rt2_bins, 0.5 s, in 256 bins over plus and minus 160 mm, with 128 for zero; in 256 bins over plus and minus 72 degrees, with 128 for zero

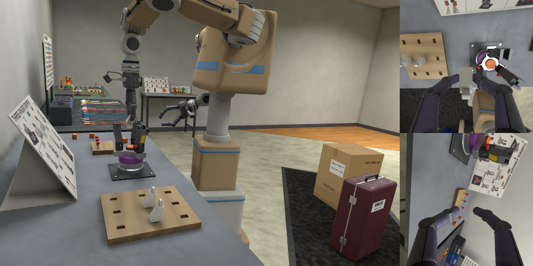R 240 -116 162, 88 22 -43, 35 33 88, 25, tips 0 -21 146, 0 21 146. L 379 211 240, -2 3 -100, 21 -98 -3, 19, tips 0 17 145, 0 -18 146. Base. Camera 351 1136 422, -22 -94 -24, -97 21 8

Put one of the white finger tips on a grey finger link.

0 128 127 128 128 128 128 203 128 128 128 128 128 128 164 68 136 126 126 127 246 128 128 128 128 128 128 128 128 128
